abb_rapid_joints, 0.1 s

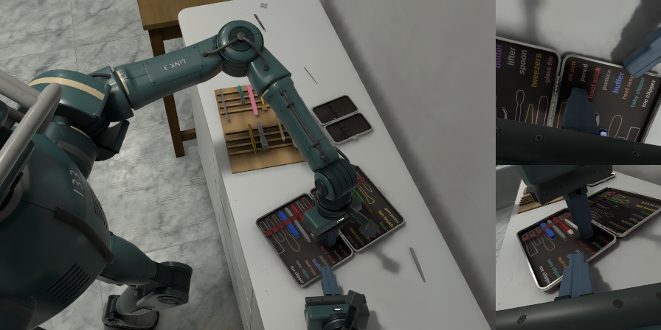R joints 63 7 -70 47 -52 64 -88, 536 100 818, -19 90 -39, 98 21 1, 0. L joints 97 37 -113 86 97 -62 -2, 538 180 808, 11 -12 -99, -76 -65 0, 0. Torso joints 310. Base. Camera 422 -244 1747, -8 52 -85, 99 16 1
T_ROB_R: MoveAbsJ [62.6,7.5,-70.1,46.9,-52.4,64.2,-87.9], vmax, fine, tool0;
T_ROB_R: g_MoveTo 0.0;
T_ROB_L: MoveAbsJ [96.5,37.0,-113.2,86.3,97.2,-61.7,-2.2], vmax, fine, tool0;
T_ROB_L: g_MoveTo 0.0;
Set_torso [310.4];
Set_base [0.0,0.0,0.0];

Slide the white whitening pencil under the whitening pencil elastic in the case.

T_ROB_R: MoveAbsJ [62.5,7.2,-70.5,46.5,-52.9,64.2,-87.9], vmax, fine, tool0;
T_ROB_R: g_MoveTo 0.2;
T_ROB_L: MoveAbsJ [96.7,38.6,-113.5,88.0,96.6,-61.5,-1.9], vmax, fine, tool0;
Set_base [-0.1,0.0,0.0];
